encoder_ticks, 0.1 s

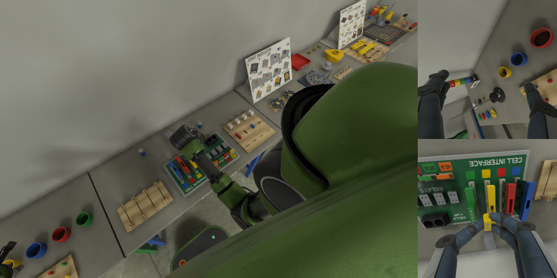R joints -6 -4 113 -36 -101 -91, 471 -230 152, 18 10 -98, -3 99 10, 5, tips 0 -12 144, 12 11 146, -12 10 147. L joints 36 1 120 0 -109 0, 473 511 248, 63 47 -62, -50 -37 -78, 126, tips 0 75 145, 12 -74 147, -12 -74 147. Torso joints 775. Base. Head -37 57. Camera 89 -41 927, 43 -33 -84, -60 -80 0
1977,2008,3334,1640,903,1016,5,0,-12,144,12,11,146,-12,10,147,2462,2055,3412,2047,809,2051,126,0,75,145,12,-74,147,-12,-74,147,775,0,0,2048,1626,2700

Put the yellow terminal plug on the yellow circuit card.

1946,2004,3295,1645,919,1066,0,0,13,130,12,-9,136,-12,-14,135,2463,2055,3412,2047,809,2050,126,0,75,145,12,-74,147,-12,-74,147,775,0,0,2048,1627,2700
